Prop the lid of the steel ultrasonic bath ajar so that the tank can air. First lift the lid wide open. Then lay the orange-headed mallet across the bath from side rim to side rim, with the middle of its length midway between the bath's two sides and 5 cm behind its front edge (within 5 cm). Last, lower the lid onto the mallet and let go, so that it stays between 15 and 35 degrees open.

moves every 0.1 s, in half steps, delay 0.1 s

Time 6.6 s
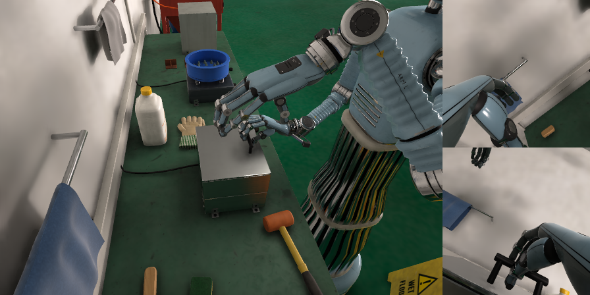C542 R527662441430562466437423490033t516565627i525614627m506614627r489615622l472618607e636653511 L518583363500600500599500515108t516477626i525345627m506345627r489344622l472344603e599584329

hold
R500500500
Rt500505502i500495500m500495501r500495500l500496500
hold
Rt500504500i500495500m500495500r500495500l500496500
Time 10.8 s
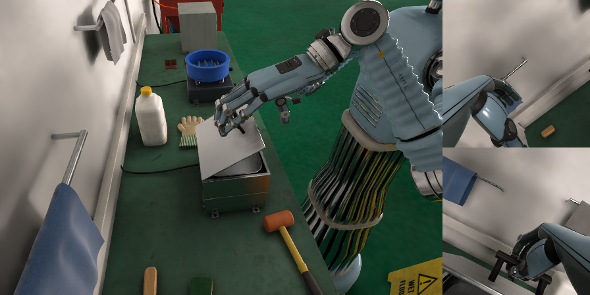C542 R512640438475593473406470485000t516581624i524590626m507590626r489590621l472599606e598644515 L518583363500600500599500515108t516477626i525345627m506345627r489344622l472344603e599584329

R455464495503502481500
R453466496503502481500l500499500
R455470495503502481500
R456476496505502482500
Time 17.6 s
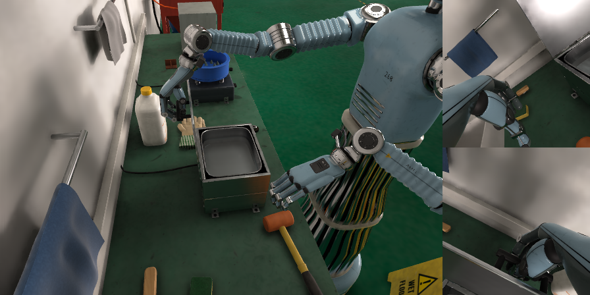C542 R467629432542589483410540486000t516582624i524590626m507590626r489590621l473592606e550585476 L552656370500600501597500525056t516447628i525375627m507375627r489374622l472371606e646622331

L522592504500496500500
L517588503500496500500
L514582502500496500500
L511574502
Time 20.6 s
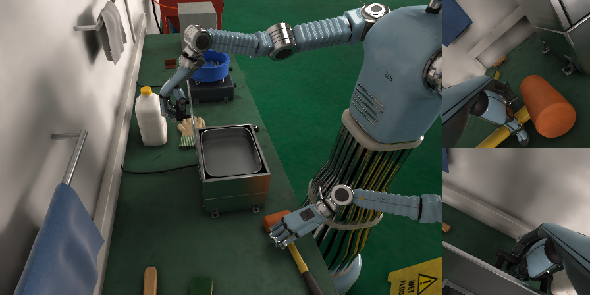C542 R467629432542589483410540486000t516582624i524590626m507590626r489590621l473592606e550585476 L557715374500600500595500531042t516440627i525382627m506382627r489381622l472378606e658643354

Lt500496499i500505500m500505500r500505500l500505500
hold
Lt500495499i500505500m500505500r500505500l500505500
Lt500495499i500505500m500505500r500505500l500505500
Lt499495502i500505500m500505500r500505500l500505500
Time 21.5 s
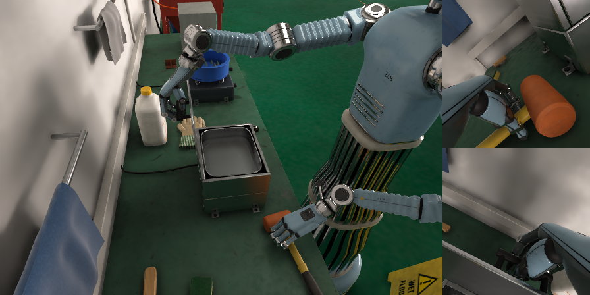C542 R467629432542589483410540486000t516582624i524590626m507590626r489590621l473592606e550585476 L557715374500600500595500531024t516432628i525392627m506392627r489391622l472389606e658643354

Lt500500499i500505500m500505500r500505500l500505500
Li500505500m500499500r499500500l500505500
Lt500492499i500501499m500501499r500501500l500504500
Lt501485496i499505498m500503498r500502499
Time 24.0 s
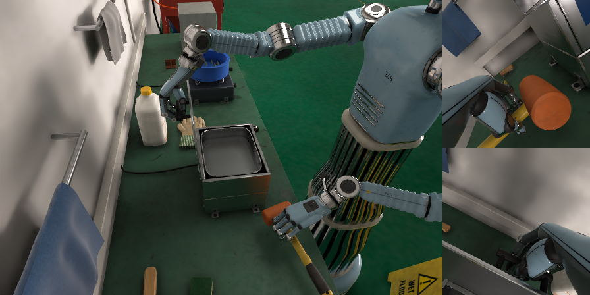C542 R467629432542589483410540486000t516582624i524590626m507590626r489590621l473592606e550585476 L556703374495600499595505530010t517425625i526399628m506398628r489395622l473401606e660641351

L488438504499504508500e497488482
L486438505499504508500e494488485
L483440504499502508500e492490486
L482442503499502508500e488490486
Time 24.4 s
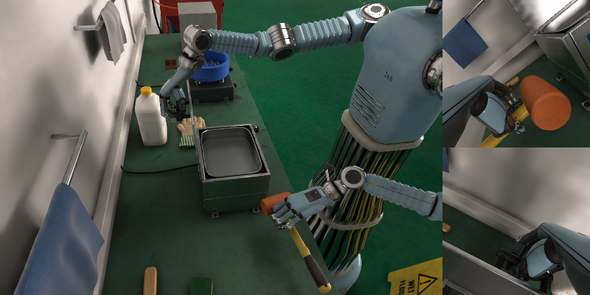C542 R467629432542589483410540486000t516582624i524590626m507590626r489590621l473592606e550585476 L553689375489599497596512527010t517425625i526399628m506398628r489395622l473401606e660638347

L485448503497504507500
L488458504
L491470504500502503500
L494482502500500503500
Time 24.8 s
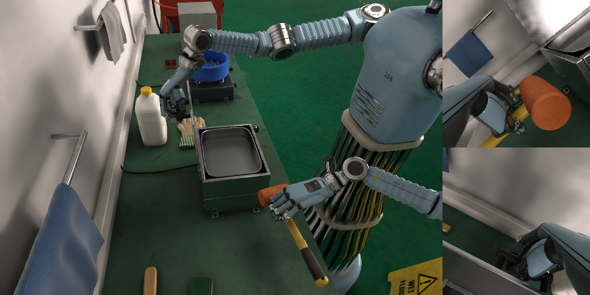C542 R467629432542589483410540486000t516582624i524590626m507590626r489590621l473592606e550585476 L550679375485599496596516525010t517425625i526399628m506398628r489395622l473401606e657636344

L498492501500500503500
Lt501485494m500509496l500501500
hold
L501496502
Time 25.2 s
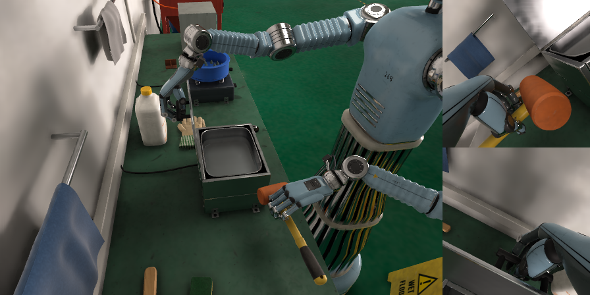C542 R467629432542589483410540486000t516582624i524590626m507590626r489590621l473592606e550585476 L549678375483598496595517524010t517425625i526399628m506398628r489395622l473401606e657636344

hold
L501492502
L501486502
L498474501
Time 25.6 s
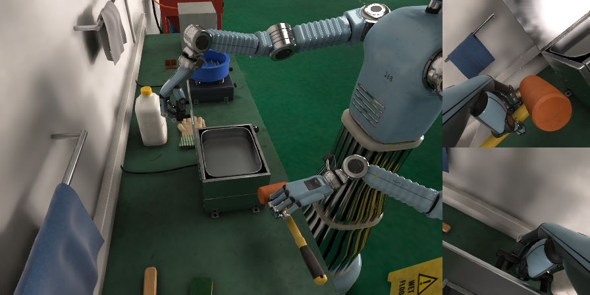C542 R467629432542589483410540486000t516582624i524590626m507590626r489590621l473592606e550585476 L549677376483598496595517524010t517426625i526400628m506398627r489396622l473401606e657636344

L498464504502502499500
L495454511
L491446518500504500500
L485438535e456502496
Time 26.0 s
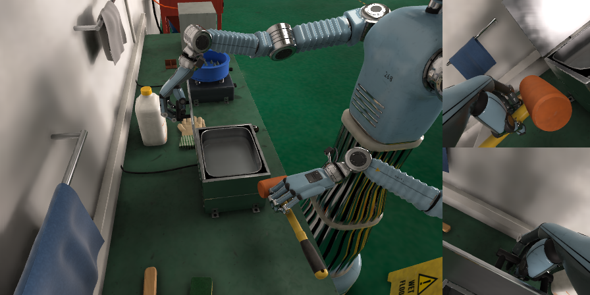C542 R467629432542589483410540486000t516582624i524590626m507590626r489590621l473592606e550585476 L548669377484599496596517523010t517426625i526400628m506399627r489396622l473401606e655635342

L482436551500504500500e440512508
L476444568502504499500e428524526
L473454577502504499500e419530542
L470464587500506500500e416532554
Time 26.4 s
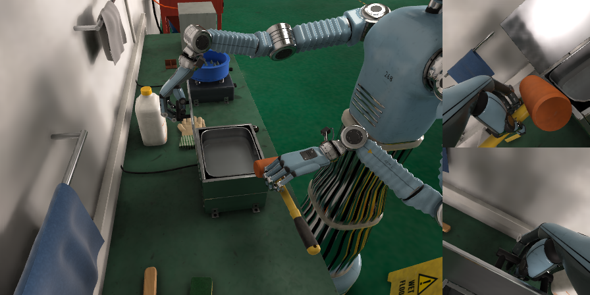C542 R467629432542589483410540486000t516582624i524590626m507590626r489590621l473592606e550585476 L544657389484599497596516521010t517426625i526400628m506399627r489396622l473401606e643638345

L469474592500506500500e417530563
L470480594500506500500e423524568
L470486594502506499500e430516571
L471492595502506499500t500485494i497514494r500504499e435512572
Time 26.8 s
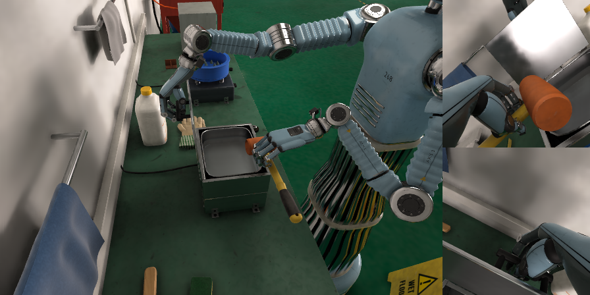C542 R467629432542589483409540486000t516582624i524590626m507590626r489590621l473592606e550585476 L538653406484599497597516517010t517426625i526400628m506399627r489396622l473402606e625644359

L473498597e444508573
L474504596500504500500e451504573
L475506593502506499500e458500569
L472508593503506500500e461498566
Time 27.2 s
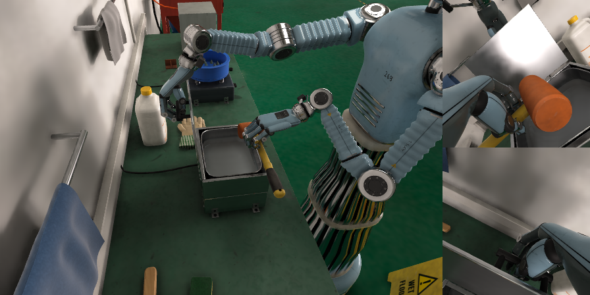C542 R467629432542589483409540486000t516582624i524590626m507590626r489590621l473592606e550585476 L532653430485599497598515514010t516426625i525400627m506399627r488396622l473402606e612646375

L471510591503506500500e464494567
L473512584e470492562
L478512576501504502500
L483514566501506502500
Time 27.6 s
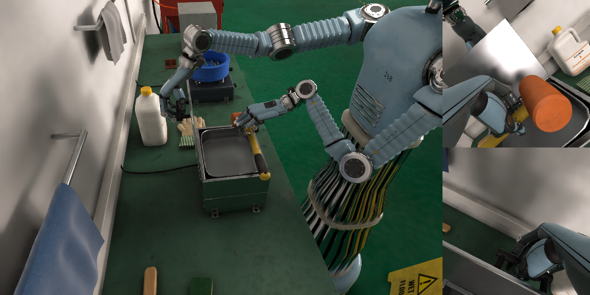C542 R467629432542589483410540486000t516582624i524590626m507590626r489590621l473592606e550585476 L526656447486599498598514511010t516426626i525400627m506399627r488396622l473402606e605645390

L488516557
L491516543503502500500
L493516532e485488513
L497512519502502499500e479486498
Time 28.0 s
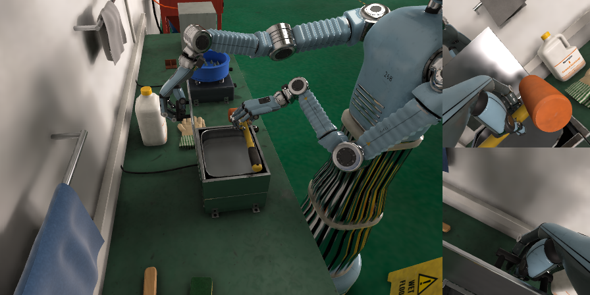C542 R467629432542589483410540486000t516582624i524590626m507590626r489590621l473592606e550585476 L523660461486599498599515508010t516426626i525400627m506399627r488396622l473402606e602643400

L499506508e484490494
L501502502e494496495
Le498500497
L502498499
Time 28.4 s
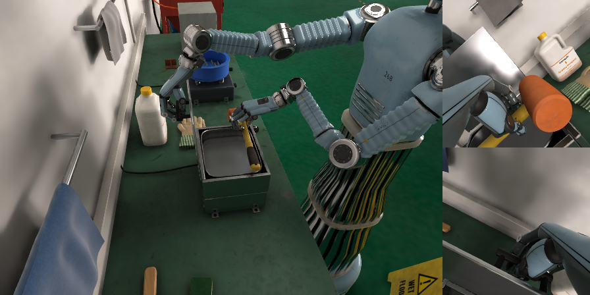C542 R467629432542589483410540486000t516582624i524590626m507590626r489590621l473592606e550585476 L523662463486599498599514508010t516426626i525400627m506399627r488396622l473402606e599641400

hold
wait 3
L502498499
hold
hold
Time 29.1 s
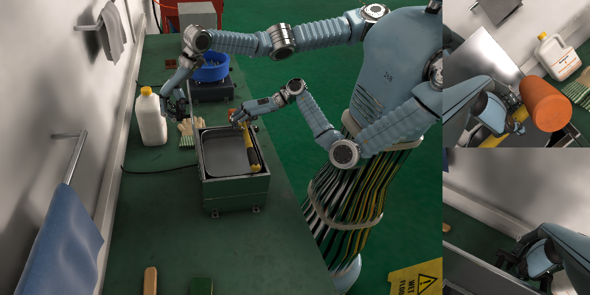C542 R467629432542589483410540486000t516582624i524590626m507590626r489590621l473592606e550585476 L523662463486599498599514508010t516426626i525400627m506399627r488396622l473402606e599641399

L502496499
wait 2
L502500499
L500502500
L500506500500500497500
L500508500500498497500
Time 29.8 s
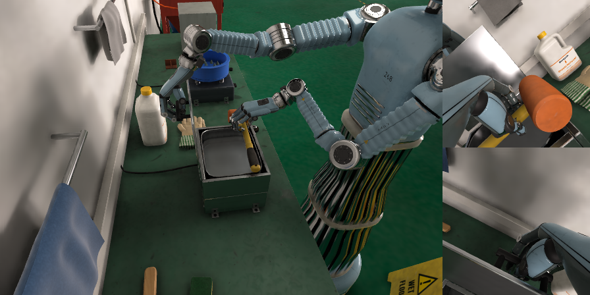C542 R467629432542589483410540486000t516582624i524590626m507590626r489590621l473592606e550585476 L523663463486599498599514508010t516426626i525400627m506399627r488396622l473402606e599641399

L500510500500498497500
L502510499
L502510499500500497500
L502508499
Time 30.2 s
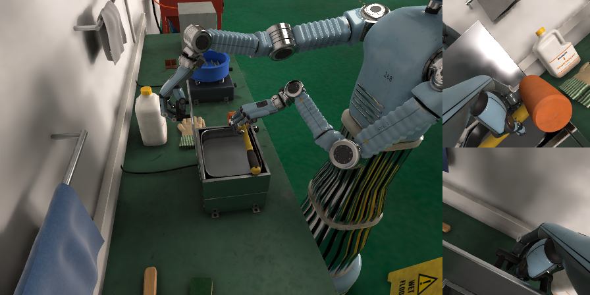C542 R467629432542589483410540486000t516582624i524590626m507590626r489590621l473592606e550585476 L523666463488599498599512509010t516426626i525400627m506399627r488396622l473402606e600642400

L500502500502500499500
hold
L502498499
hold
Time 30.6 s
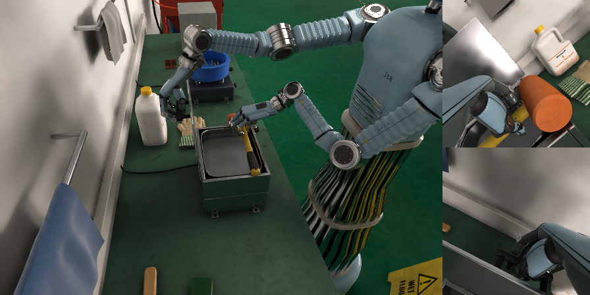C542 R467629432542589483410540486000t516582624i524590626m507590626r489590621l473592606e550585476 L523668463490599498599510509010t516426626i525400627m506399627r488396622l473402606e600642400

Lt501486494m500509495r500504500l501501499
hold
L502498499t500493498i499507498m500505498r500502500
Lt500499500i500500501m500500501r500499500l499499501
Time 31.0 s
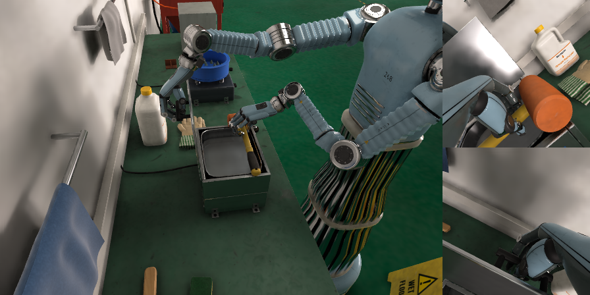C542 R467629432542589483410540486000t516582624i524590626m507590626r489590621l473592606e550585476 L523668463490599498599510509010t516426626i525400627m506399627r488396622l473402606e600642400

Lt500502500i500498500m500497501r500497500l499497501
L501498502499500498500t500502501i500496500m500495500r500495500l499495501
Lt500506501i500488499m499491499r500493500l500484500
Lt500515500i500481499m499482499r500486500l500484501
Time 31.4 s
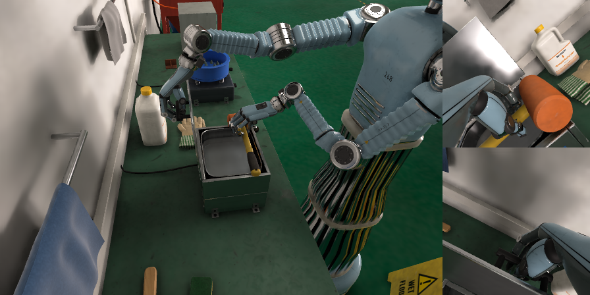C542 R467629432542589483410540486000t516582624i524590626m507590626r489590621l473592606e550585476 L523668463490599498599510509015t517429626i525398628m507397628r488394622l473401606e600642400

Lt500513500i500481498m500484499l501487500
Lt500506501i500492500m500491500l500489499
Li500500501m501499500
Lt500499500i500503501
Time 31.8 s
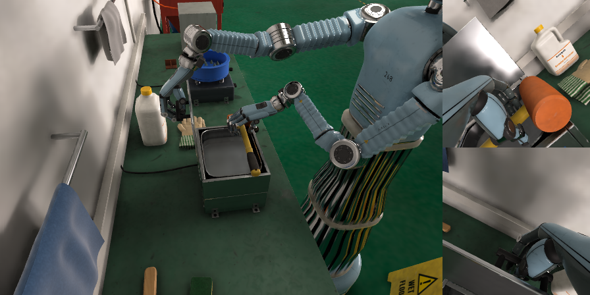C542 R467629432542589483410540486000t516582624i524590626m507590626r489590621l473592606e550585476 L523668463490599498599510509048t516443628i525378627m506379627r488380622l473382607e600642400

Lt500497498
Lt500499499m500501500
Lt500500499
hold
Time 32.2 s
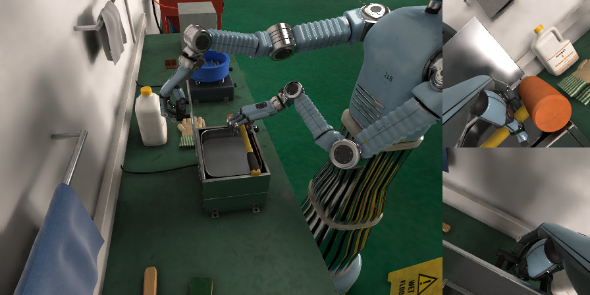C542 R467629432542589483410540486000t516582624i524590626m507590626r489590621l473592606e550585476 L523668463490600498599510509044t516441628i525380628m507380627r488380622l472377606e600642400

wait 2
L502496499t500512500i500488500m500488500r500488500l500488500
L502488499t500523500i500478500m500478501r501479500l500476500
L502478496t500528501i500467500m500469500r501468501l500472499
L504470495t500526499m500478498r500475500l499476493
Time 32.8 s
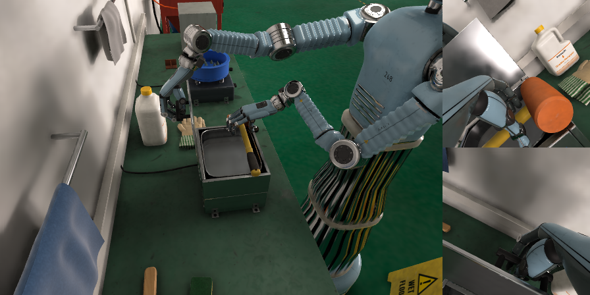C542 R467629432542589483410540486000t516582624i524590626m507590626r489590621l473592606e550585476 L523666463490599498599510509074t516455628i525364628m507365628r489364623l472359607e600642400

L507462485t500518498m500485499l499488495
L510456476t500512497i500496499l500498499e493494480
L514458456e496498463
L518462441500502500500l501502502e503502449
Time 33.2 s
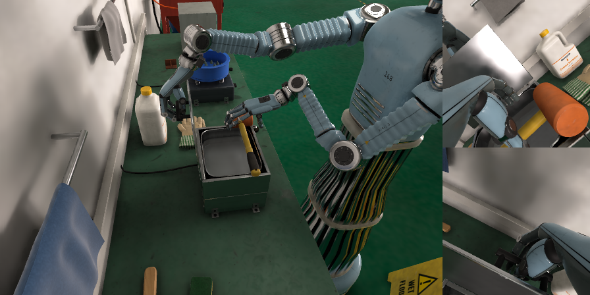C542 R467629432542589483410540486000t516582624i524590626m507590626r489590621l473592606e550585476 L525657458490599498599510508108t516477627i525345628m507345627r488344623l471343602e598641398

L522472426500508500500t500500499
L524480415500512500500
L526488408499514498500t500501500
L526490408499518498500
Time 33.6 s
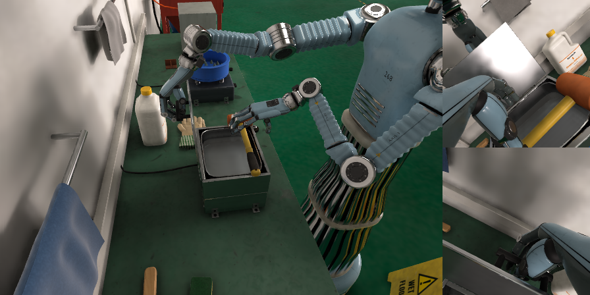C542 R467629432542589483410540486000t516582624i524590626m507590626r489590621l473592606e550585476 L529652442489599499599511502108t517474627i525345627m507345627r488344623l472344603e602642383

L524494408500522500500e546484385
L524496408500526500500e553470377
L524496408500526497500e561458382
L523492411502526499500e566444388
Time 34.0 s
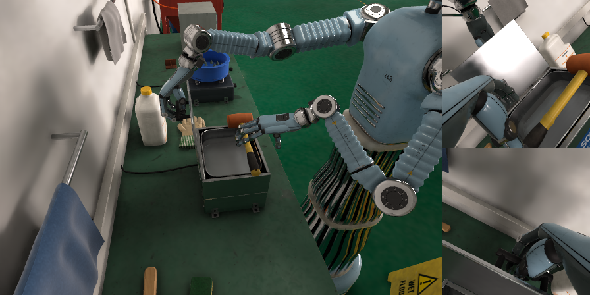C542 R467629432542589483410540486000t516582624i524590626m507590626r489590621l473592606e550585476 L533650424489599501598511486108t516477627i525345627m507345627r488344623l472344603e612639358

L523492411500526500500
L525492410500526500500
L523492411502526499500
L521492412502526499500
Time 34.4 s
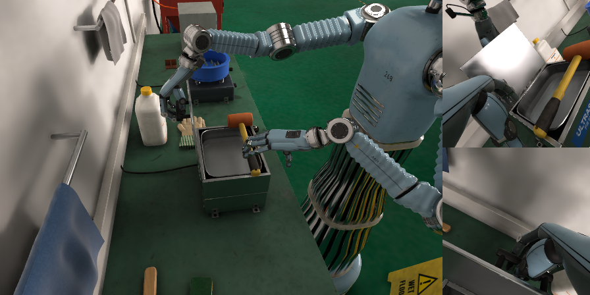C542 R467629432542589483410540486000t516582624i524590626m507590626r489590621l473592606e550585476 L538649405490599503594510466108t516477627i525345627m507345627r488344623l472344603e627624334

L522492416502526499500
L521492422502526499500
L518492431502522499500
Rr500502500l500504500 L514492439500518500500
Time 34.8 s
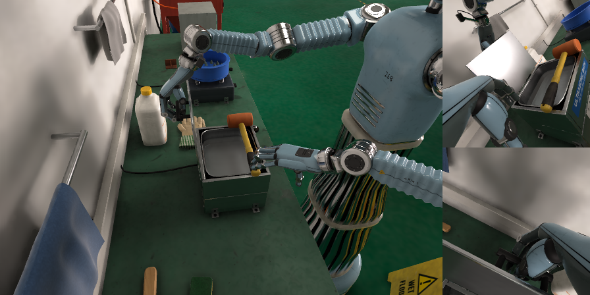C542 R467629432542589483410540486000t516582624i524590626m507590626r489590621l473592606e550585476 L544647385492599506583510446108t516477627i525345627m507345627r488344623l472344603e638598319

L509494450500514500500
Rr500499500l499500500 L505494462500512500500
Rr500499500l499500500 L506496477499508498500
L505498487500504497500
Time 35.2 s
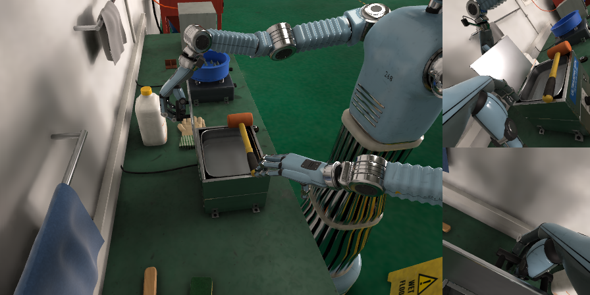C542 R467629432542589483410540486000t516582624i524590626m507590626r489590621l472594606e550585476 L545645375492599506577511437108t516477627i525345627m507345627r488344623l472344603e641583316

Rr500499500l500499500
L500498500500502500500
Rr500502500l501502500
Rr500499500l501499500
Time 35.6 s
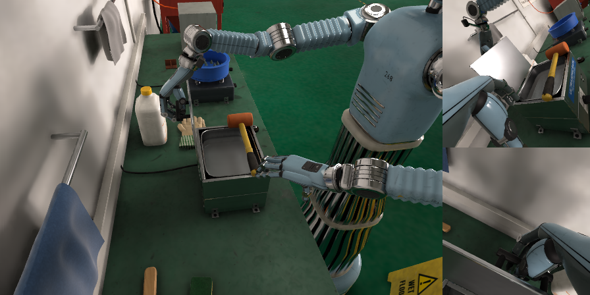C542 R467629432542589483410540486000t516582624i524590626m507590626r489589621l472593606e550585476 L546645374492599507576510436108t516477627i525345627m507345627r488344623l472344603e642584316

Rt501503499i499497499m499500500r500500501
Rt500499500i500501500m500501501r500501501l500500499
Ri499500500r500504501l500503500 L501500502
Rt501504498i499496498m500499499r500503500
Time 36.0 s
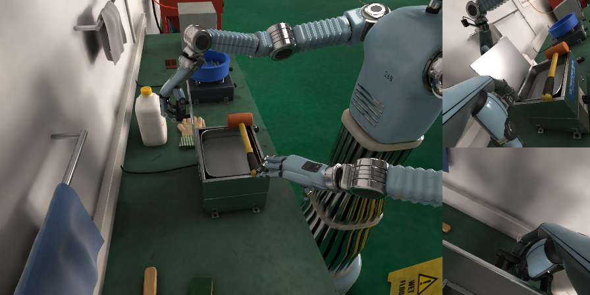C542 R467629432542589483410540486000t516581624i524591627m506591627r489590622l473594606e550585476 L546645374493599507576510436108t516477627i525345627m507345627r488344623l472344603e642584316

Rt501508497i499493498m500498499r500501499 L501500502
hold
Rt500494502i501503501m500503501r500501500l500501500
Rt500490503i500500501m500500501r500498501l500497500
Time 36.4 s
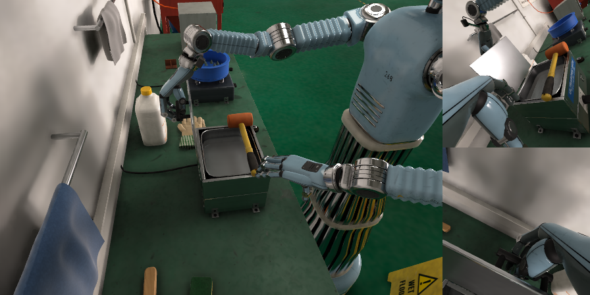C542 R467629432542589483410540486000t516582624i525590627m507591626r489592621l473596606e550585476 L546645374493600507576510436108t516477627i525345627m507345627r488344623l472344603e642584316

R501500502t500496500i499499499r500502501l500501500
R504498502501500502500t501504497i498494498m500497499
R508498501500500503500t500499500i500502500m500502500l500502500
R511496502499498506500t500498502
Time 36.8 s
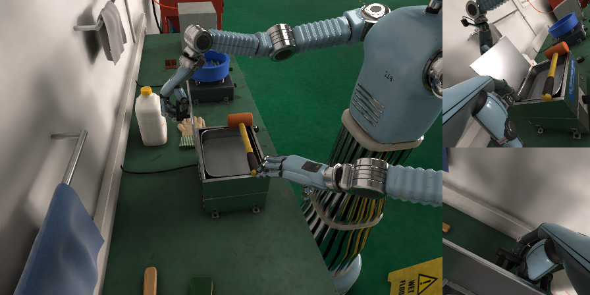C542 R468629432542589483409540487000t517578624i524589626m507590627r489594623l473597606e550586476 L546645374493599507576510436108t516477627i525345627m507345627r488344623l472344603e642584316

R517496503499500506500t500498502
R522494504499500508500
R528494505498500511500
R533492506498500511500t500499500
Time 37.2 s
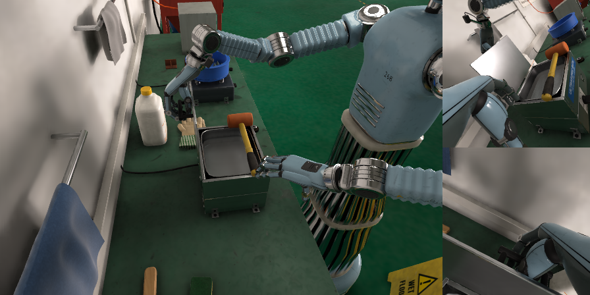C542 R471628432536592483407534486000t516576626i525593627m507593627r489594623l473597606e551594482 L546645374493600507576510436108t516477627i525345627m507345627r488344623l472344603e642584316

R539492507496500512500
R542494507496498515500
R546496510497498517500e522550546
R548498510497500517500i500498500m500499500
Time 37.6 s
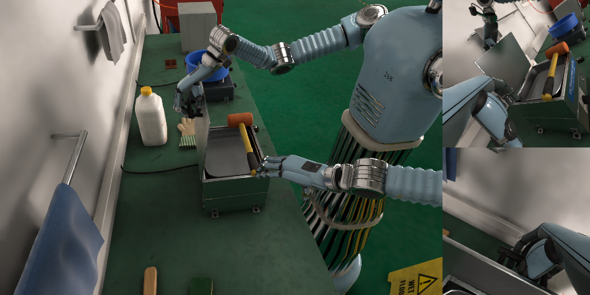C542 R479627433526595481404523485001t516576626i525593627m507593627r489594623l472597607e556607491 L546645374493600507576510436108t516477627i525345627m507345627r488344623l472344603e642584316

R550500509497500517500t500505498i499495498m500497499
R549504507497500517500t501507497i499494498m500496499
R546506507498500518500t501505496m500498499
R546508507498500518500t501505497i499497499m500499500
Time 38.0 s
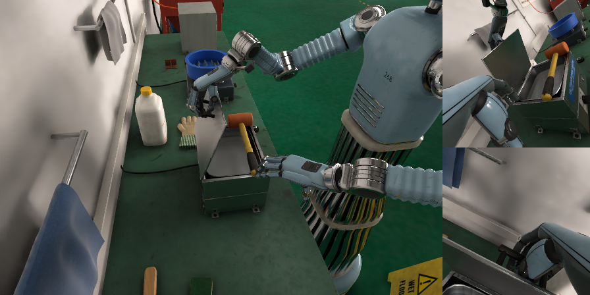C542 R488628435514597479402511485000t516578625i524589626m507591626r489594623l472598607e562618499 L546645374493600507576510436108t516477627i525345627m507345627r488344623l472344603e642584316

R547510508497500517500t500501499i499499500
R547514508497500517500t500499500i500501500m500501500
R546516507498500518500t500501500i500499500
R545518508498500518500
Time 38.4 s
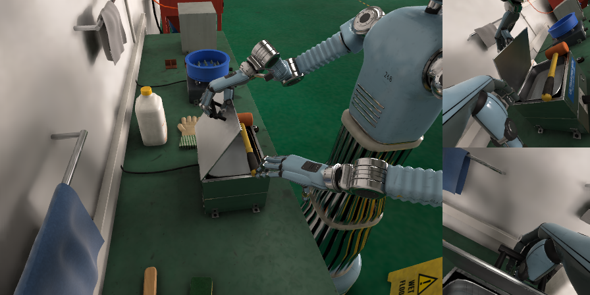C542 R498631436498597477401494485000t516578624i524590626m507591626r489594623l472598607e571627506 L546645374493600507576510436108t516477627i525345627m507345627r488344623l472344603e642584316

R543520509497500517500t501504499i499497499m500499500
R542522507497500517500t501505498i499497499
R542524507498500518500t501506498i499496499m500498500
R539524507498500518500t501507497i499495498
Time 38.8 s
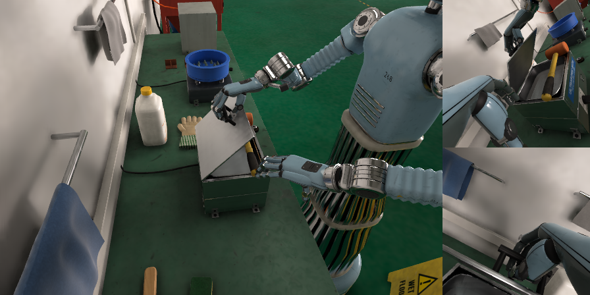C542 R506635438485596475403481485000t516580624i524590626m507591626r489594623l472598607e583636512 L546645374493600507576510436108t516477627i525345627m507345627r488344623l472344603e642584316

R536524506497500517500t501504498i499496499l500499499
R532522504498500514500t501500500i500499500m499500500
R527520503498500514500t500495501i501502500m500501500
R522518504498502514500t500494502i501503501m500502501
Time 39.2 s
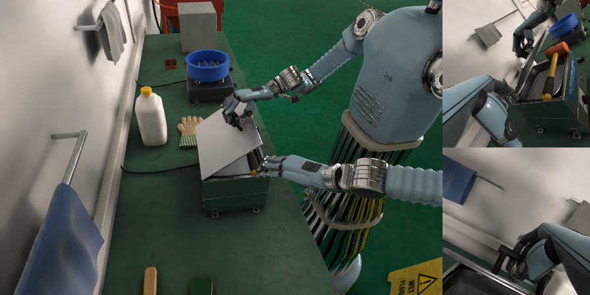C542 R512640439475593473406470485000t516580624i524590626m507590626r489594623l472598607e595642516 L546645374493600507576510436108t516477627i525345627m507345627r488344623l472344603e642584316

R519516503498502511500l501499500
R514510502499500508500t500502500i499499500m500500499
R511506502500500507500t501509497i498494498m500498499
R508504501t501511495i498493497m500497498
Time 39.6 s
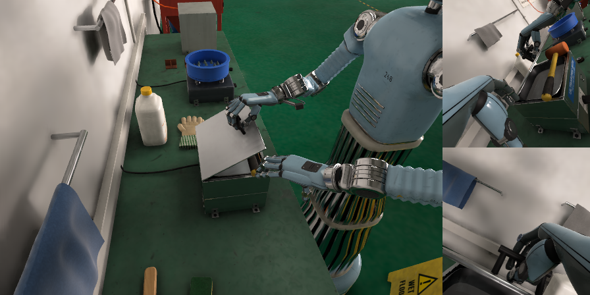C542 R516644439467590471409462486001t516575625i525592627m506592627r489594623l472599607e604646517 L546645374493600507576510436108t516477627i525345627m507345627r488344623l472344603e642584316

R506500501500502503500t501508496
hold
Rt501505498
hold
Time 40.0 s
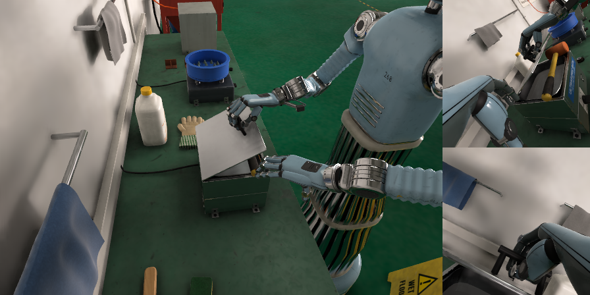C542 R516645439465589471410460486000t516581623i524590626m507590626r489594623l472599607e606647518 L546645374493600507576510436108t516477627i525345627m507345627r488344623l472344603e642584316

hold
R503498500501500502500t501504499i500496499m499499500
R506500501t500499500i500499500m500500501
R508502501501502504500t500495501i501500501r500496500l500499499e508500501
R507504500500502507500t500493502i501501501
R508504501500500507500
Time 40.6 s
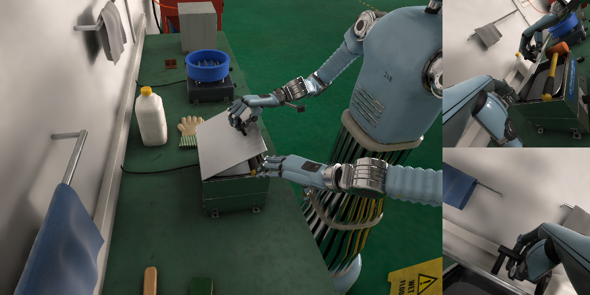C542 R517645439464589471410459486000t516579624i524590627m506591626r489594623l472599607e607646518 L546645374493600507576510436108t516477627i525345627m507345627r488344623l472344603e642584316

R509504503499500506500t500502499i499497499m500499500
R509504503499502506500t501509496i498494497m499497499l501498499
R509504503499502506500t501511496i498492497
R507502503501502504500m500497499
